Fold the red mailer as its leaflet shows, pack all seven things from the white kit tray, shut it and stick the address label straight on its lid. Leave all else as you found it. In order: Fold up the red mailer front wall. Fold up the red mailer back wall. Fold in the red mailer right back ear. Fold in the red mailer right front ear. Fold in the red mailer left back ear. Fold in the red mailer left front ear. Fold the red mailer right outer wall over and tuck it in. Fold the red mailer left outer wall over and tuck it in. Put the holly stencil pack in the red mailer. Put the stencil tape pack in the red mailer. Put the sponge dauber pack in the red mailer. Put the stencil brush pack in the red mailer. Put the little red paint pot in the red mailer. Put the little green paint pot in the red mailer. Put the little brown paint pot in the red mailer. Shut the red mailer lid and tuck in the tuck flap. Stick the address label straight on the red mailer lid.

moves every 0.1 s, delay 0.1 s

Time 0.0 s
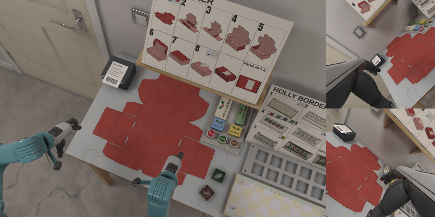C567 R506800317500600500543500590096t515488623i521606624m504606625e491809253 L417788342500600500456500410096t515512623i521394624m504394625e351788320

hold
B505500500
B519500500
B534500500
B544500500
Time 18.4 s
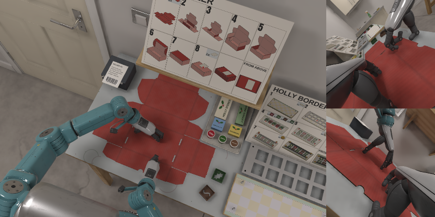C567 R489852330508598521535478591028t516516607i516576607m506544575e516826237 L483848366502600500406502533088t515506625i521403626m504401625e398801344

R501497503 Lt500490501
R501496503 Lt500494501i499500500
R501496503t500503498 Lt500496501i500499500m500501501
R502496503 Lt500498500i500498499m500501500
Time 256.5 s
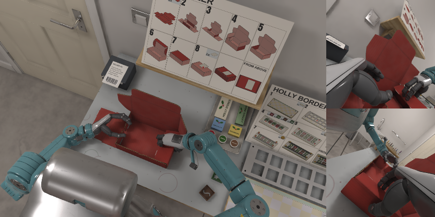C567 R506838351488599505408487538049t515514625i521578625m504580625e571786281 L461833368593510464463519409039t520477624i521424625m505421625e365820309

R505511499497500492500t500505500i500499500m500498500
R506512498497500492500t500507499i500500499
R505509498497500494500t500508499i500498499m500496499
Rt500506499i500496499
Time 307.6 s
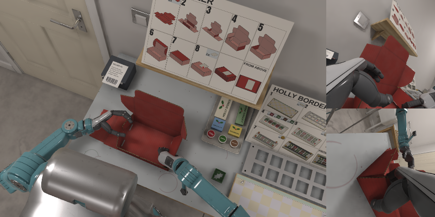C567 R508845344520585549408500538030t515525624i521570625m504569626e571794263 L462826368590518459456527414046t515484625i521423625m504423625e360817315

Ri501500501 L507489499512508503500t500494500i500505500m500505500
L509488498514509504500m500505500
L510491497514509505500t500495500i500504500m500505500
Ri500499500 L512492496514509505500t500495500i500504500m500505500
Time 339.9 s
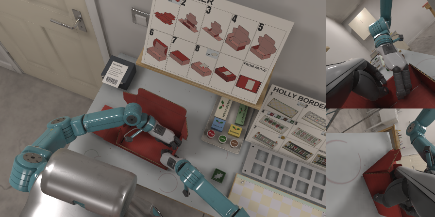C567 R510846343521585549408501539006t515540624i521561625m504561624e572793261 L509832350535592485415538536007t515465624i521443625m504442625e403808358

Li499511496
hold
Lm499490504
Li499510497
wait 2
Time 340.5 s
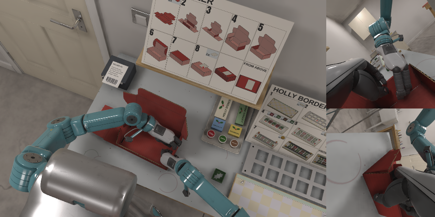C567 R510846343521585549408501539006t515540624i521561625m504561624e572793261 L509832350535593485415538536007t515465624i521443625m504442625e403808358

hold
hold
hold
hold
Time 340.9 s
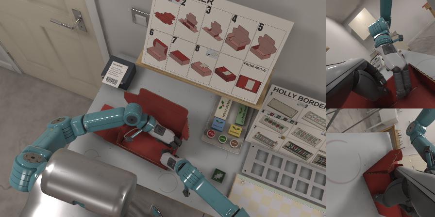C567 R510846343521585549408501539007t515540624i521561625m504561624e572793261 L509832350535592485415538537008t515465624i521442626m504441625e403808358

Lm500492504
hold
Lm500493503
hold
Li499511495m500493503
hold
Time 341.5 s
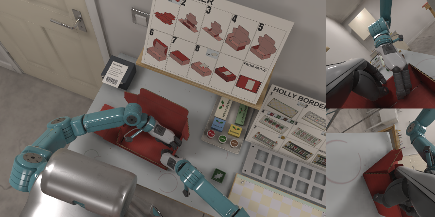C567 R510846343521585549408501539007t515540624i521561625m504561624e572793261 L509832350535592485415538537008t515465624i521441626m504441626e403808358

Li499511495m500493503
hold
hold
L498517500i500510497
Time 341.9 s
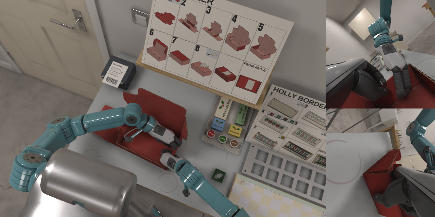C567 R510846343521585549408501539006t515540624i521561625m504561624e572793261 L509832350535593485415538537007t515465624i521442624m504442624e403808358

L499514500m501492505
L499512500
L500509499i499509498m500491505
L500506498
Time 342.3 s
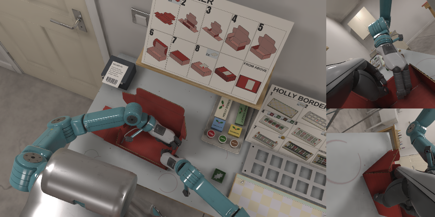C567 R510846343521585549408500539006t515540624i521562625m504562624e572793261 L509832350534593486415537537006t515465624i522444625m505444625e404808358

Rm500499500 L500504498m500489505
L501501499i499507497m500489504
L501499499i500506498
L501496499i500497501m499491503
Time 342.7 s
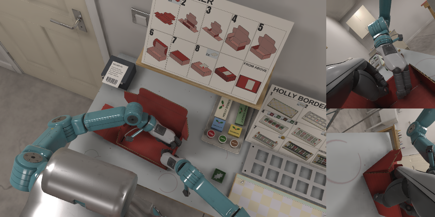C567 R510846343521585549408500539006t516540624i521562625m504561624e572793261 L509831350532594486414535537005t515465624i520450623m505439627e404807359

Rt500507498 L501494499i501492502m499495501
Li501492502m500505498
Lm500508496
Ri500496499 L500500500i500498501m500508497
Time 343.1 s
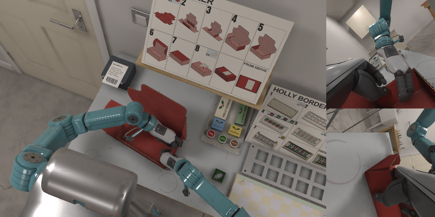C567 R510846344520585549408500539006t516542623i521563625m504562624e572793261 L509830350531594486414534537010t515465624i521443625m504436628e405807359

Rm500498499
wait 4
L500501500
hold
hold
hold
Rt499502499i500498499
Rt500499500i500499500m500499500
Ri500501500m500501500
Rt500499500i500502500m500502500
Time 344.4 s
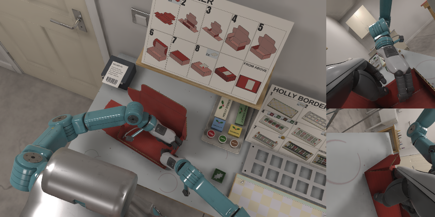C567 R510846344520585549408500539007t516541624i522564625m504562624e572793261 L509830350531594486414534537008t515465624i521442626m504442626e405807359

Rt500498500i500503500m500503500
Rt500497500i500503500m500503500
Rt500487500i500507500m500508500
Rt500487501i500505500m500507501
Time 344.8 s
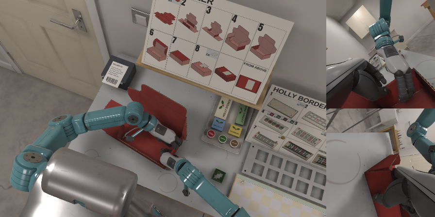C567 R510846344520585549408500538012t516539624i522567625m504565624e572793261 L509830350531594486414534537008t515465624i521442626m504442626e405807359

Rt499489501i500502500m500504501
Ri500498500m500499501
hold
Rm500499500
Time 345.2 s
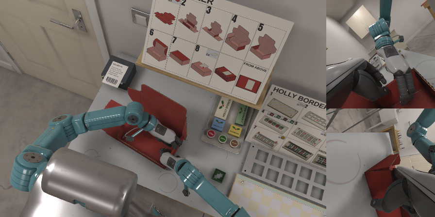C567 R510846344520585549408500538030t515526625i522570625m504570625e572793261 L509830350531594486414534537008t515465624i521442626m504442626e405807359

Rt500499500
hold
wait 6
Rt500495500i500505500m500505500 L490483503499499498500t500506500i500494500m500494500
Rt500491500i500509500m500509500 L480467506499499497500t500511500i500488500m500489500
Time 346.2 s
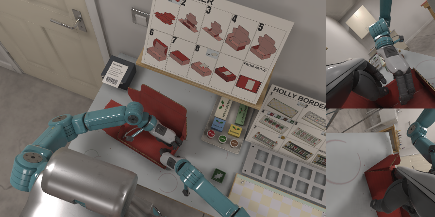C567 R510846344520585549408500538030t515524625i522569625m504569625e572793261 L509829350532594486414535537008t515465624i521442626m504442626e405807359

L472468508499497497500t500516500i500484500m500484500
R500498500 L468480510499495497500t500518500i500483500m500483500
R500489500497501501500 L462488512498495497500t500518500i500482500m500482500
R499480500494502503500 L457490514498495497500t500518500i500482500m500482500
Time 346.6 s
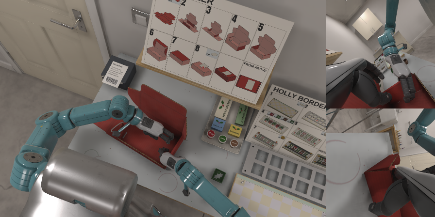C567 R510845343520585548408500539047t515516625i522578625m504578625e572793261 L496818353537592487414539532045t515483624i521423626m504423626e394804361

R499477499493503504500 L454491516499494497500t500518500i500482500m500482500
R499479499493503504500 L453492517499494497500t500518500i500484500m500482500
R500482500493503504500 L453494517499495497500t500516498i500489499m500485499
R500484502492503504500 L453497518499495497500i500492498
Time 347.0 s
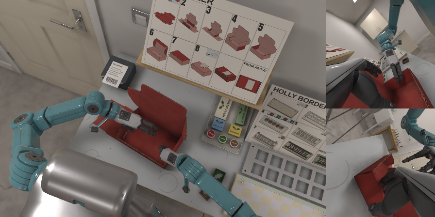C567 R510836343517590539409499542047t515516625i522578625m504578625e574789264 L477814360543590489413544524090t515506624i521400626m504400626e373801358

R501486502492503503500 L454499518499494497500
R501487501493504503500 L455500518499494497500
R501487501493504504500 L456502518499494496500
R500488501493503504500 L456504518499494495500
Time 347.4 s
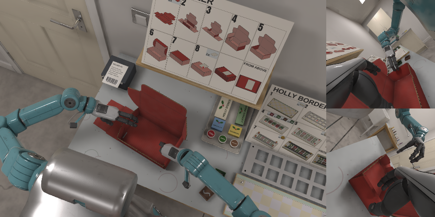C567 R510830343514595528412499547047t515516625i522578625m504578625e575786268 L458813368548587492414549516096t515512623i521394624m504394625e353792351

R500491502493503504500 L456507518499494495500
R501492502493503504500 L457508518499494495500
R501494502492503504500 L457510518499494495500
R501496502493503503500 L456512519500493495500
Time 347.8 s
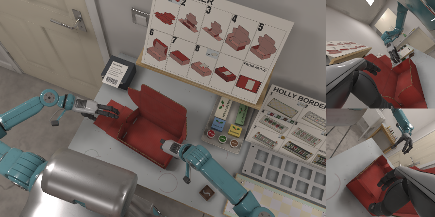C567 R510826343510598518414499551047t515516625i522578625m504578625e575784271 L440815375555583495417556508096t515513623i521394624m504394625e340785340

R500498501496502502500 L457514519499493495500
L460514517499494495500
L475509511
L491504504
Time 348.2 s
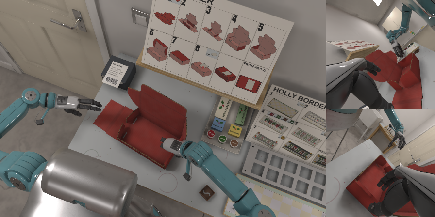C567 R510826343507599512415500553047t515516625i522578625m504578625e575783273 L423820383562579500421562500096t515513623i521394624m504394625e336788328

hold
hold
hold
hold
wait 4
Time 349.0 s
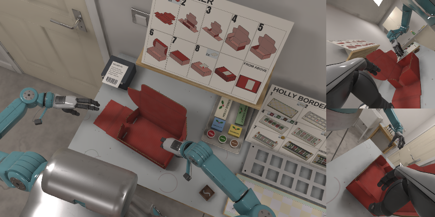C567 R510826343507599512415500553047t515516625i522578625m504578625e575783273 L422820383562579500421562500096t515513623i521394624m504394625e337789328

hold
B500503500
B500513500
B500529500
B500543500
R497500502 B500550500
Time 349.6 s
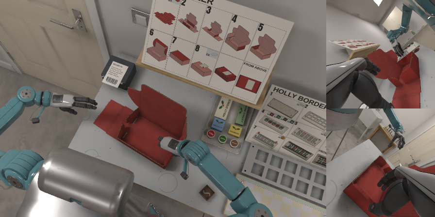C567 R505826346507599513415499553047t515516625i522578625m504578625e569783275 L417820385561579500421561500096t515513623i521394624m504394625e331789330

B500549500
B500540500
B500525500
hold
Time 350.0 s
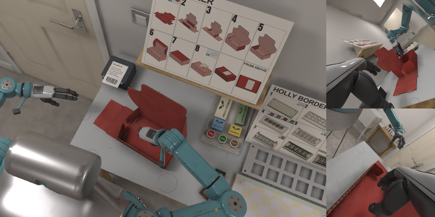C567 R485826355508599512415500553047t515516625i522578625m504578625e551783285 L397821395562579500421562500096t515513623i521394624m504394625e313789339

hold
B500500500
hold
hold
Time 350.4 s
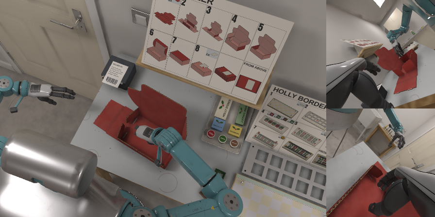C567 R484826356507599512415500553047t515516625i522578625m504578625e549783286 L396820396561579500421561500096t515513623i521394624m504394625e311789340

hold
hold
hold
hold
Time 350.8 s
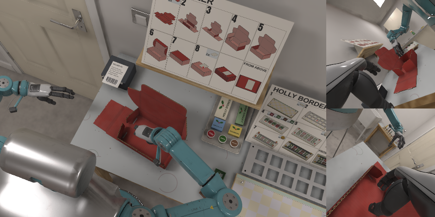C567 R484826356507599512415500553047t515516625i522578625m504578625e548783286 L396820396561579500421561500096t515513623i521394624m504394625e310789340

hold
hold
hold
hold
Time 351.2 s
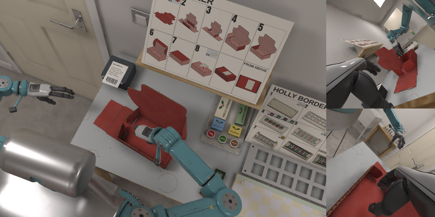C567 R484826356507599512415500553047t515516625i522578625m504578625e548783286 L396820396562579500421562500096t515513623i521394624m504394625e310789340

hold
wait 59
R509505496499500500500t500498500i499502500m500502500
R518510492498500501500t500492500i499508500m500508500
R519514491497500501500t500487500i500513500m500513500
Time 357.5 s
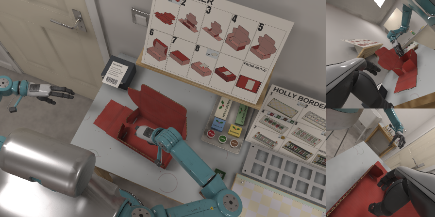C567 R486827355507599511415500553049t515515625i521579625m504579625e549783285 L395821396562579500421562500096t515513623i521394624m504394625e310789340

R515515493497500501500t500483500i500516500m500516500
R511518496497500501500t500486500i500513500m500513500
R509522496498500501500
R507525497498500501500
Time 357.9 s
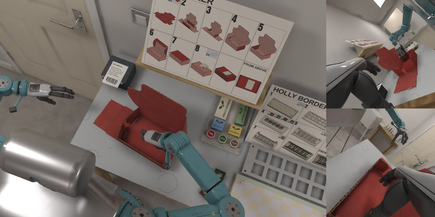C567 R492834352505600507415501553085t515497625i521597626m504597626e550783279 L395821396562579500421562500096t515513623i521394624m504394625e310789340

R506525497498500501500
R504524499498500501500
R503523499
R503517499
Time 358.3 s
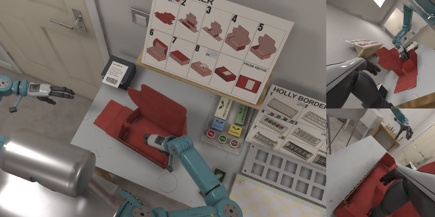C567 R494845351504600504415501553088t515495625i521599626m504598625e549786277 L395821396562579500421562500096t515513623i521394624m504394625e310789340

R503511499
R502507499
R501506500
R501506500499500500500m500501500
